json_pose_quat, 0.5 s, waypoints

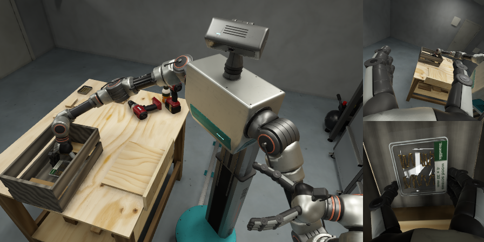R 670 -477 938, 18 16 -97, 68 -73 0, 102, tips 0 -63 145, 23 58 147, 0 57 147, -23 57 147. L 304 383 1472, 67 -74 -7, -70 -66 25, 126, tips 0 76 145, 23 -74 147, 0 -74 147, -23 -74 147. Base. Camera 671 555 1993, -45 -62 -65, -83 56 4
{"right": {"position": [0.670, -0.477, 0.938], "rotation": [0.044, -0.924, -0.363, -0.114], "gripper": 0.102, "thumb": [0.000, -0.063, 0.145], "index": [0.023, 0.058, 0.147], "middle": [0.000, 0.057, 0.147], "ring": [-0.023, 0.057, 0.147]}, "left": {"position": [0.304, 0.383, 1.472], "rotation": [0.352, 0.701, -0.209, 0.584], "gripper": 0.126, "thumb": [0.000, 0.076, 0.145], "index": [0.023, -0.074, 0.147], "middle": [0.000, -0.074, 0.147], "ring": [-0.023, -0.074, 0.147]}, "base": [0.000, 0.000, 0.000]}

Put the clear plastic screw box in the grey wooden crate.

{"right": {"position": [0.670, -0.477, 0.939], "gripper": 0.119, "thumb": [0.000, -0.069, 0.145], "index": [0.023, 0.067, 0.146], "middle": [0.000, 0.067, 0.147], "ring": [-0.023, 0.067, 0.147]}}
